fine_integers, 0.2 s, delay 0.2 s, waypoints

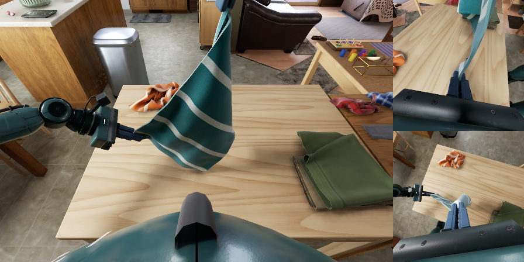R 477 -48 1334, 39 18 -90, 51 -86 5, 4. L 477 177 987, 21 -74 -64, -98 -15 -15, 3. Base. Head 0 48. Camera 108 0 1420, 67 0 -74, 0 -100 0
47686,-4842,133368,-28894,-8120,-6738,399,47743,17659,98718,18426,-16974,10016,293,0,0,0,7,8372

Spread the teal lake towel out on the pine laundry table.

49347,-4775,132074,-28696,-7201,-6625,649,49451,23382,101860,19106,-18130,9920,13,6,-23,0,19,8365
